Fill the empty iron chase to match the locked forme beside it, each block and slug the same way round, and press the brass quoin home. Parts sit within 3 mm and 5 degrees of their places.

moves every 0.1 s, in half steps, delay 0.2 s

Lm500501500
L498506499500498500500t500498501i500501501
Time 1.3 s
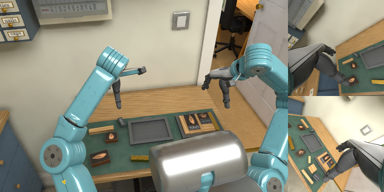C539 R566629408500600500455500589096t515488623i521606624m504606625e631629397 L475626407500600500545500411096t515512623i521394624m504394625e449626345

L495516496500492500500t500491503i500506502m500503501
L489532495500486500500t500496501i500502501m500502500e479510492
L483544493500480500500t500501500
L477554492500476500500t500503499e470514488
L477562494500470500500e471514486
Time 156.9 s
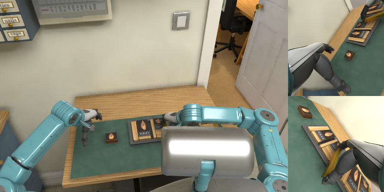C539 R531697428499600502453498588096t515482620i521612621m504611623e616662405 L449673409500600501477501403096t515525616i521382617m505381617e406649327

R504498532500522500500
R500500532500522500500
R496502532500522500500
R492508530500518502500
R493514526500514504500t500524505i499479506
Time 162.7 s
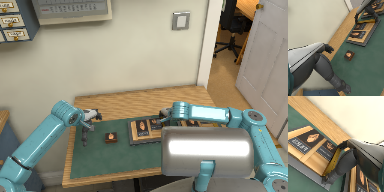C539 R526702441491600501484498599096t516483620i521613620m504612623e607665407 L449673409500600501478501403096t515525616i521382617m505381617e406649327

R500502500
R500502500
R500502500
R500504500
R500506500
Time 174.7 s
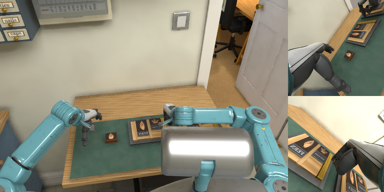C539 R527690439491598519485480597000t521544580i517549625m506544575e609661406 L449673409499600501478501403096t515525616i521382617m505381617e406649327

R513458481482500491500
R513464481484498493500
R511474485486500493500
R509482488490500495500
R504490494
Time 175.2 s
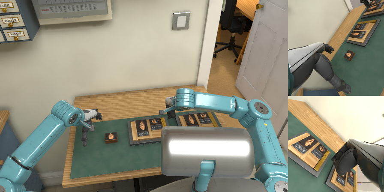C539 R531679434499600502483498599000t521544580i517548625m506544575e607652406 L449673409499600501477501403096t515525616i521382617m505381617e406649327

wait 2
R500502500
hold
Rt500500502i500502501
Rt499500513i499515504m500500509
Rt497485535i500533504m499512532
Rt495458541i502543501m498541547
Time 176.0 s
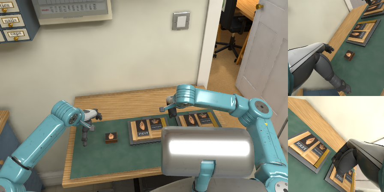C539 R532677432501600499483501599000t521544581i517549625m506544575e606650406 L449673409500600501478501403096t515525616i521382617m505381617e406649327

Rt495447527i504538497m499554537
Rt498462510i502525496m499545517
Rt499480499i503514496m500524502
Rt500492498m500513500
Ri501503499
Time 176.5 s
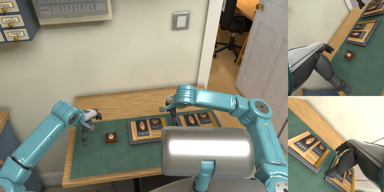C539 R532677432501600499483501599086t515496625i519599626m504594625e606650406 L449673409500600501478501403096t515525616i521382617m505381617e406649327

Ri500501500
hold
hold
hold
hold
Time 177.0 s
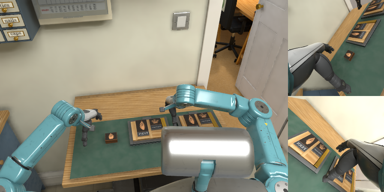C539 R532677432501600499483501599096t515488623i521606624m504606625e606650406 L449673409500600501478501403096t515525616i521382617m505381617e406649327

hold
hold
hold
hold
hold
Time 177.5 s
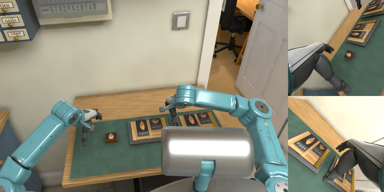C539 R532677432501600499483501599096t515488623i521606624m504606625e606650406 L449673409500600501477501403096t515525616i521382617m505381617e406649327

hold
hold
hold
hold
hold
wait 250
done
